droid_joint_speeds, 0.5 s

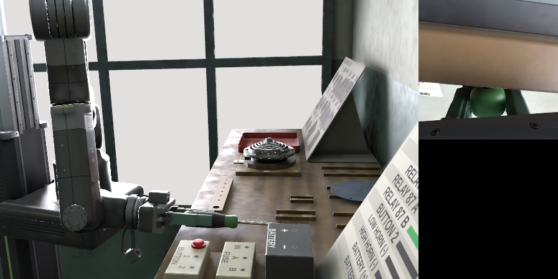R joints 53 57 108 111 81 2, 488 -185 26, 96 26 -6, -26 94 -20, 31. Torso joints 424. Base. Camera 819 -951 378, -37 90 -23, 93 38 -4

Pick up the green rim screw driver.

[-0.12, -0.30, -0.52, -0.96, 0.16, 0.25, 0.81, 0.000, 0.000, 0.000, 0.000]
